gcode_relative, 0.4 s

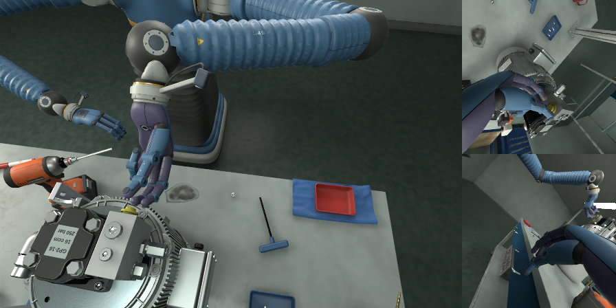R 510 -101 41, 13 60 -79, 17 77 61, 30, tips 15 19 144, 23 64 142, 6 64 142, -10 65 137. L 852 224 473, 100 -6 6, -7 -9 99, 27, tips 15 -20 145, 23 -62 142, 6 -63 141, -9 -31 70. Camera 955 380 837, -46 -5 -88, -13 99 1

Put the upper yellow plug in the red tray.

T1 G91 G1 X0.0 Y-0.1 Z0.0 A0.0 B0.0 C0.0 S29.6
T2 G91 G1 X2.5 Y-1.0 Z0.2 A48.7 B-2.0 C-0.8 S31.1
T2 M100 (thumb) 0.0 2.2 -0.4
T2 M100 (index) 0.4 -2.6 1.0
T2 M100 (middle) 0.0 -2.2 1.4
T2 M100 (ring) 0.0 0.0 1.3
